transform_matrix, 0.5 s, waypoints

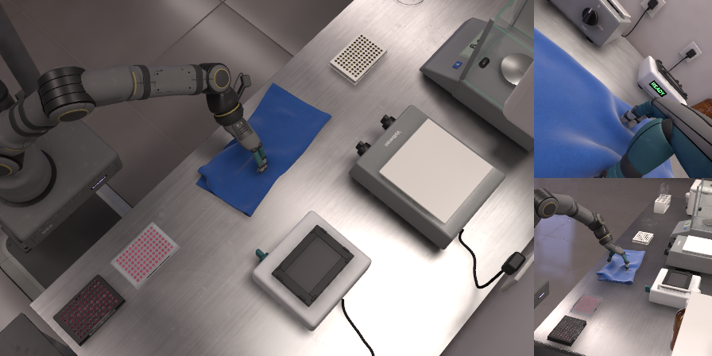R 407 388 915, 7 -1 -100, 98 -19 7, 79, tips 12 -9 103, 18 82 106, 4 84 106. Camera 862 -77 2295, -26 30 -92, 74 67 1
matrix: 0.194 0.978 0.073 0.407 0.981 -0.194 -0.011 0.388 0.004 0.074 -0.997 0.915; gripper: 0.079; thumb: 0.012 -0.009 0.103; index: 0.018 0.082 0.106; middle: 0.004 0.084 0.106

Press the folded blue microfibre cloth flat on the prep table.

matrix: 0.188 0.980 0.059 0.416 0.982 -0.188 -0.006 0.386 0.005 0.059 -0.998 0.904; gripper: 0.080; thumb: 0.012 -0.024 0.096; index: 0.018 0.102 0.097; middle: 0.003 0.103 0.097
